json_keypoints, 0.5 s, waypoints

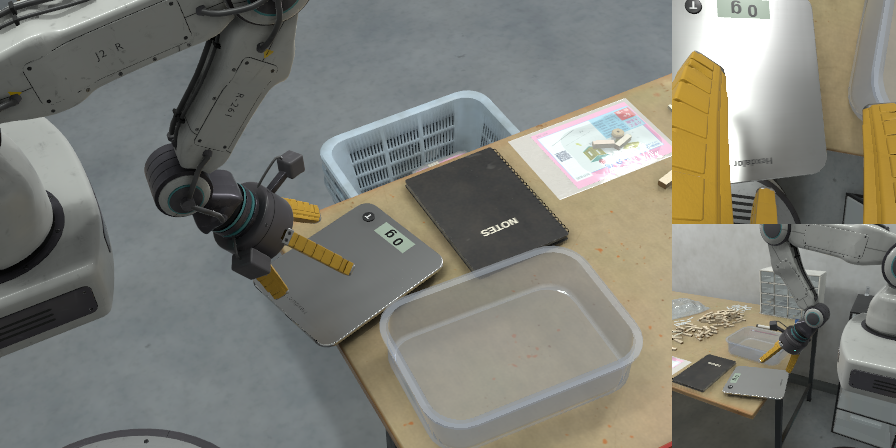R 406 -29 103, 58 -5 -81, 38 -87 32, 93. Camera 132 -848 1054, 24 65 -72, 90 -42 -8
{"arm": {"points": [335.8, -22.9, 200.2, 384.4, 19.9, 84.6, 426.9, -77.7, 121.0]}}

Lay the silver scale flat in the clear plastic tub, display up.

{"arm": {"points": [310.5, -13.9, 166.0, 361.4, 35.9, 52.0, 404.3, -71.0, 88.6]}}
